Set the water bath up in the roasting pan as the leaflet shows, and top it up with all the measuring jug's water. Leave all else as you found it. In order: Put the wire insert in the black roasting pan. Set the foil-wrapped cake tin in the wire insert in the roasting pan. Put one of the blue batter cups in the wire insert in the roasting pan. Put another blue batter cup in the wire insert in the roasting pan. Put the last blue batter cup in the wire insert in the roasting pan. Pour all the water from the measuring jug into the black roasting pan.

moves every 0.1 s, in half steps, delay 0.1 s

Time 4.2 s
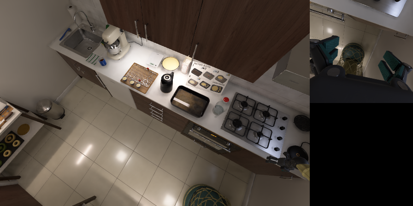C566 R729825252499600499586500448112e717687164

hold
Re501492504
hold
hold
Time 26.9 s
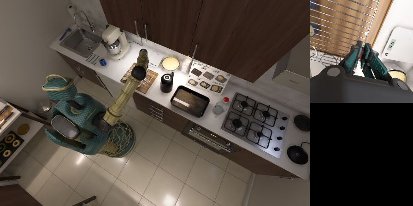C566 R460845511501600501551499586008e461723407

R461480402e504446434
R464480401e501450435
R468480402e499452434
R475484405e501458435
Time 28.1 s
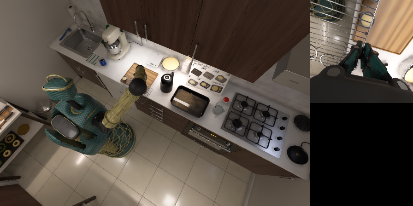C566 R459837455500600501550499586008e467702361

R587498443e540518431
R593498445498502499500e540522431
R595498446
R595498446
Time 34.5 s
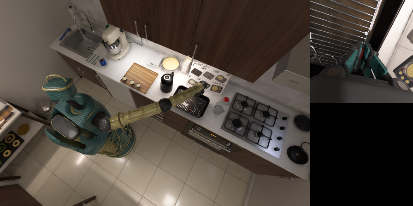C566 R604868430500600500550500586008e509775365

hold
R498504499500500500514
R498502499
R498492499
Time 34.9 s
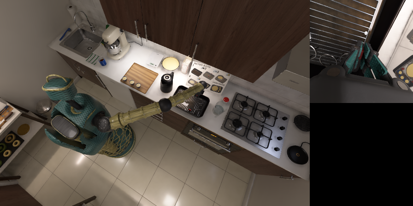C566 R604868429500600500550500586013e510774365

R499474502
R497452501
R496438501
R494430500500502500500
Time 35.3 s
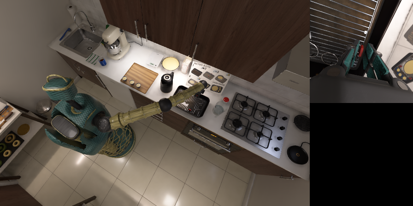C566 R604862430500600500550500586022e509770364

R489428502499504502500
R475430506501510503505
R457432509505518504500
R437432512507526504500
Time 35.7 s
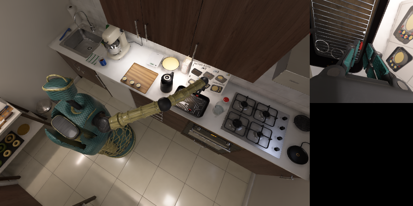C566 R600847430499600501555499583026e507758359

R423432516508532507503
R416434518508534507500
R416436518508536509503
R413436519509536510500e474440451
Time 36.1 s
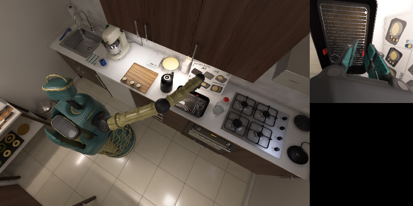C566 R586835434497600507571497570030e503745351

R413436519510536508503e472442451
R413438519509536510500
R412442523509536510504
R411450531508534507500
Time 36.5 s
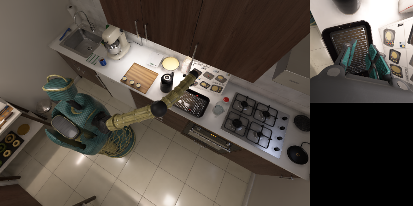C566 R568822438495599516588497548036e496732340

R413456534507534504503
R412464540507534504500
R413472544507534504504
R413480551505532504500
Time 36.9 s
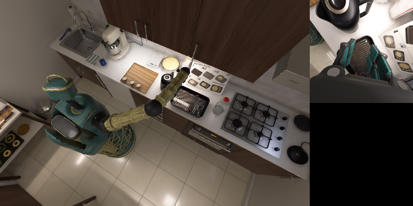C566 R549812445497597523597498524043e487718337

R414488555506532502504e454452531
R412494559506532502500
R414498560504530499504
R413500563504530499500
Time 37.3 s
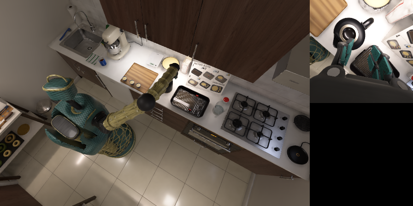C566 R528810458502596527600499496054e473704348

R412500565504530499504
R411500563504532499500
R411500563504532499504
R413500563504530501500
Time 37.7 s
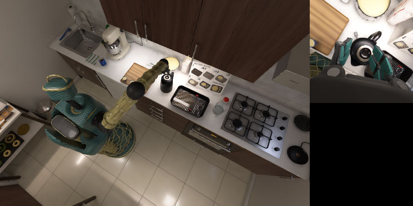C566 R509810472510595528596498471061e455694365

R416500562504528501504
R424504561504528499500e418482574
R433508560502528501505
R452516555499524502500
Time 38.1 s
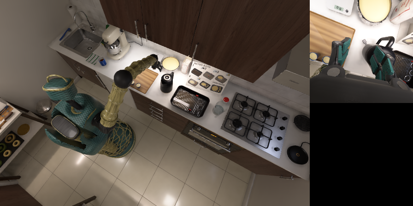C566 R494810484516595528588499453067e441690378

R469524555499520504506
R490532549496516505500
R507536547494512506507
R523544544494510506500
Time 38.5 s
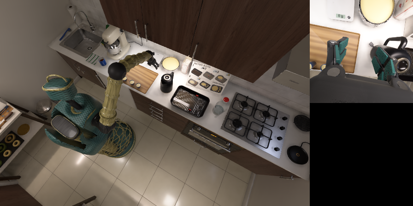C566 R487815496518596523579500439078e432694394

R536550542493508508507
R548552539491506508500
R554554540490506509507
R555556538490506509500
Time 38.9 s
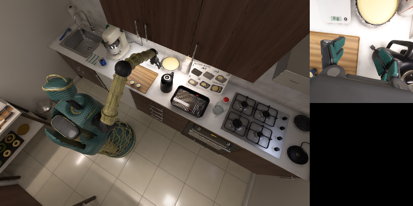C566 R496827506513598515575500434094e442710409

R555556536491504508507
R557554538491504508500
R555554538490504509506
R553554537491504508500
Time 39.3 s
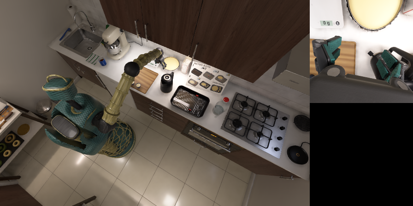C566 R509839515506600507572500431106e453730420

R549550536491504508503
R535536527494504506500
R522524516
R510508508500502500500
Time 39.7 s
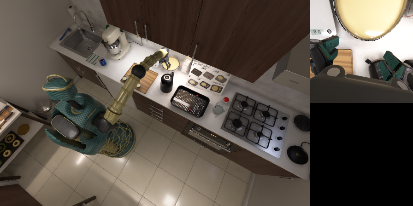C566 R518849521500600500570500429112e459747427

hold
hold
hold
hold
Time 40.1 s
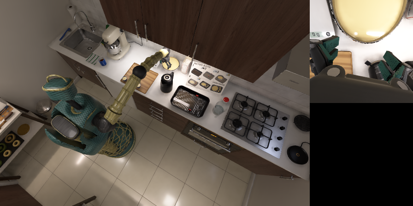C566 R519849522500600500570500428112e459748428

R498500499
R498500499500500500487
R499504502
R499508502500500500460
R498518506500500500466
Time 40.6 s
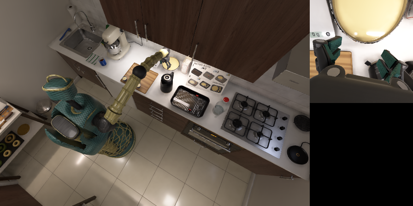C566 R519850522500600500570500428096e459749428

R496524507500500500460
R496528507500498500462
R497526508501498498460
R498528506501500498475
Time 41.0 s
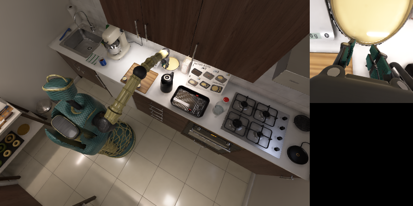C566 R519855523500600500570500429023e459752430

R496528505500500500486
R496524505
R499520504
R498516499
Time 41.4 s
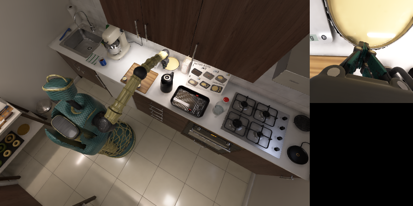C566 R518861524500600500570500429000e459756431

R498510499
hold
hold
hold
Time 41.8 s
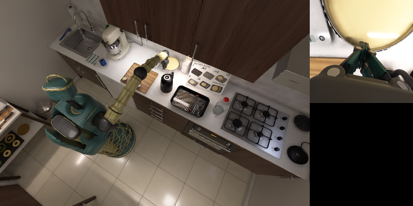C566 R518863524500600500570500429000e459757432

hold
R500500500
R502502501
hold
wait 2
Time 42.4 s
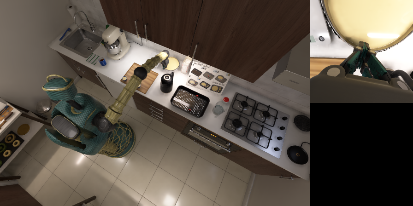C566 R519863524500600500570500429000e460757432

R498500499
R500504500
R500508500
R500512500
R498512499
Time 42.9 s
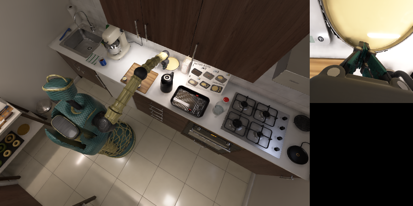C566 R519865524500600500570500429000e460758432

R498510499
R500510500
R500506500
hold
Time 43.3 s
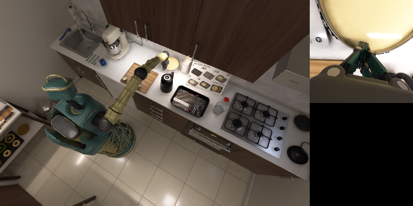C566 R519867524500600500570500429000e460759432

hold
R498502499
R498506499
R500512500
R499514502
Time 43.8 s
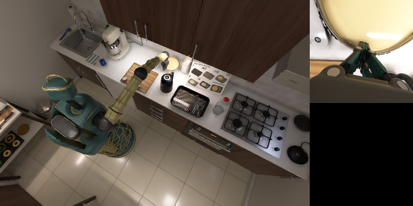C566 R519868524500600500570500429000e460760432

R497516501
R498514499
R500510500
R500506500
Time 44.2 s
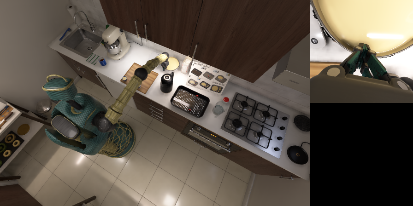C566 R518871524500600500570500429000e460762433

hold
hold
hold
hold
hold
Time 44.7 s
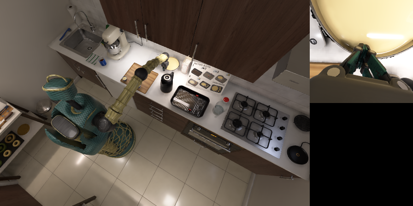C566 R519872525500600500570500429000e460762433

R500500500503500499500
R500500500503500497500
R500498500504500495500
R500496500506500494500
R500494500506500494500
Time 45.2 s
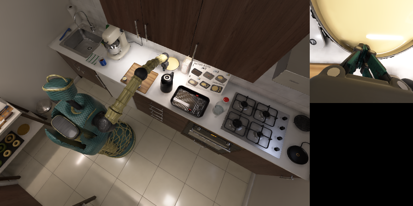C566 R519872524503600503570500429000e460759432

R500494500506500494500
R500490500
R500484500504502495500
R500476500
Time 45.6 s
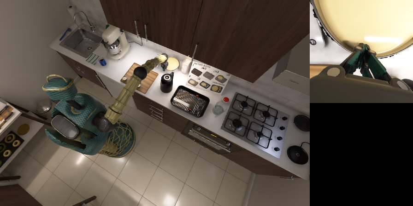C566 R519872524505600505571500429000e459756432

R500468500
R502466501
R501466503
R499460504510500491500
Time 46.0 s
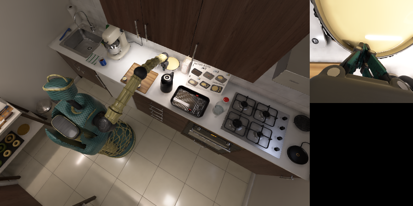C566 R519868524503600503570500428000e459756431

R497464501512500489500
R497474501513500487500
R498484499510500489500
hold
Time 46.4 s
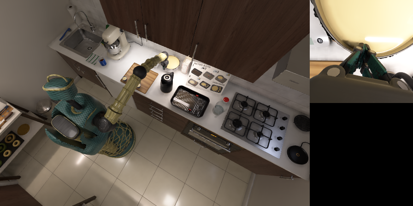C566 R519865524506600506570500428000e458752430

R499488502508500490500
R499488502510500491500
R498486499510500491500
R498486499510500491500
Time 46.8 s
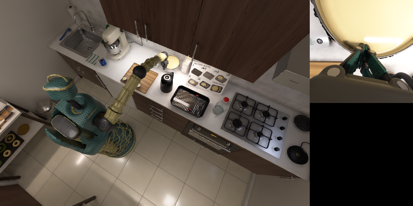C566 R519865525506600506570500428000e458752430

hold
hold
hold
hold
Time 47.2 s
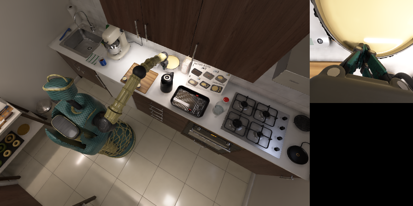C566 R519865524507600507570500429000e458751430

R498486499508500490500
R498484499
R497484501
hold
hold
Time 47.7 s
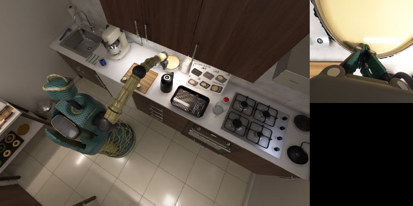C566 R518864524507600507570500429000e457751430

hold
R498486499510500491500
Re506498494
R494482500e504496495
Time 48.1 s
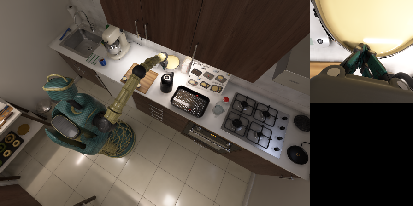C566 R518865524508599508570500429000e457750430

R490478499e504490495
R484472497e494472498
R478462497e487456502
R469460492510498489500e481448500
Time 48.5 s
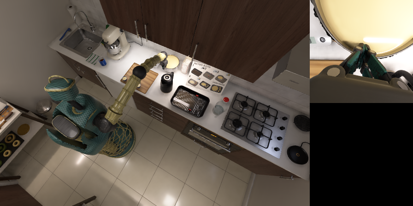C566 R516862524507599507570500429000e457748428

R462458487e476442496
R456454485510496491500e472438495
R453454482e471436492
R449454476509496492500e470434490
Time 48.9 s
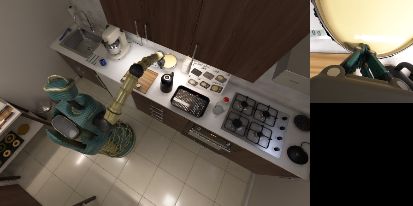C566 R507855521508599508572500430000e452737425

R444456472509494492500e467434487
R439458469507492492500e465434484
R436460465508492490500e464434481
R434462463509490492500e463436479
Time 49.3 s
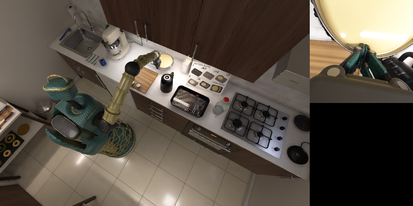C566 R496849516508599509575499434000e448727421

R433464460508490494500e462440476
R434462457507490492500e462442474
R437462455507488492500e463444473
R439460456508486494500e464446469
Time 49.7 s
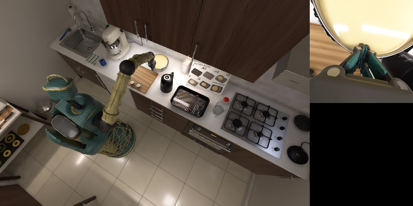C566 R480843506508599509581499441000e440712413

R444458454508486494500e468450464
R452456450509486492500e472450457
R456452449508484494500e478452452
R461446447508482494500e483452444
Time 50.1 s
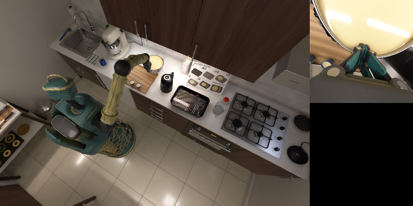C566 R469836496507599510587499451000e435702403

R469444443508480494500e490454437
R478438440510478495500e497456429
R486436440510478495500e503462423
R495432439510476495500e507466416
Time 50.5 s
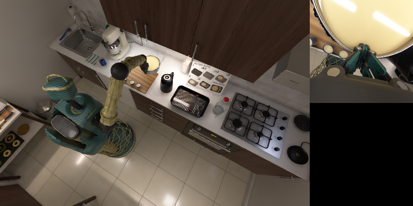C566 R464825484506599511594498466000e436692388

R502432437508474496500e515470412
R511432436510474497500e523476408
R521434438510474497500e530484407
R532438437510476497500e536492407
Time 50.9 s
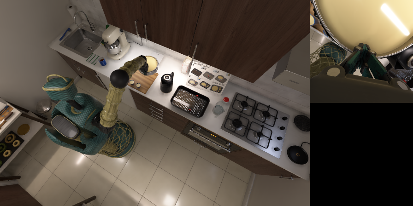C566 R465815472504599511599498484000e438688374

R540444440511476498500e542500409
R549452443511476498500e549508411
R557456443511476499500e554518415
R567464445511478499500e557526418
